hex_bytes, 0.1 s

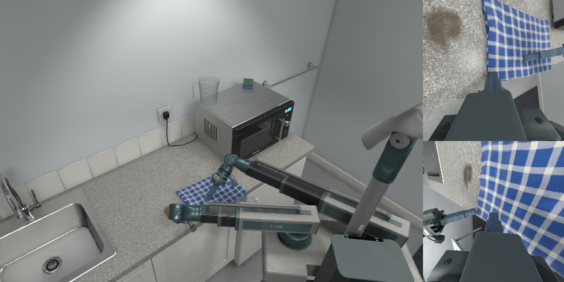R -15 1153 969, -51 74 -43, 59 67 45, 0. L -83 1167 879, 25 80 54, 71 -53 46, 0. Camera 2107, 0 62 78, 100 0 0

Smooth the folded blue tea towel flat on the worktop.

800800800800800800FFF7F97F48138277EC800FFF
